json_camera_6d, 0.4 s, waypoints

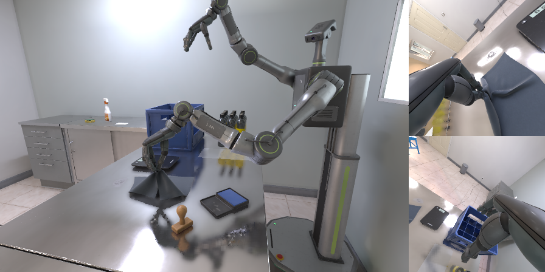R -34 -478 1086, 1 97 26, -97 -5 23, 114, tips 18 -13 147, 25 124 148, 5 125 149, -15 125 145, -33 123 122. L -191 122 795, -1 100 3, 100 1 -1, 0, tips 17 -47 148, 25 -62 150, 4 -59 149, -15 -57 144, -33 -60 130. Camera 426, -1 -97 -25
{"right": {"position": [-0.034, -0.478, 1.086], "rotation": [-0.238, 0.252, -0.938, -0.971, -0.047, 0.234], "gripper": 0.114, "thumb": [0.018, -0.013, 0.147], "index": [0.025, 0.124, 0.148], "middle": [0.005, 0.125, 0.149], "ring": [-0.015, 0.125, 0.145], "little": [-0.033, 0.123, 0.122]}, "left": {"position": [-0.191, 0.122, 0.795], "rotation": [0.006, -0.028, 1.000, 1.000, 0.010, -0.006], "gripper": 0.000, "thumb": [0.017, -0.047, 0.148], "index": [0.025, -0.062, 0.150], "middle": [0.004, -0.059, 0.149], "ring": [-0.015, -0.057, 0.144], "little": [-0.033, -0.060, 0.130]}}

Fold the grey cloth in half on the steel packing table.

{"right": {"position": [-0.034, -0.478, 1.086], "rotation": [-0.238, 0.250, -0.938, -0.971, -0.048, 0.233], "gripper": 0.114, "thumb": [0.018, -0.013, 0.147], "index": [0.025, 0.124, 0.148], "middle": [0.005, 0.125, 0.149], "ring": [-0.015, 0.125, 0.145], "little": [-0.033, 0.123, 0.122]}, "left": {"position": [-0.190, 0.117, 0.819], "rotation": [-0.034, 0.192, 0.981, 0.999, 0.007, 0.033], "gripper": 0.000, "thumb": [0.023, -0.086, 0.128], "index": [0.023, -0.037, 0.139], "middle": [0.006, -0.048, 0.143], "ring": [-0.015, -0.057, 0.144], "little": [-0.033, -0.060, 0.130]}}
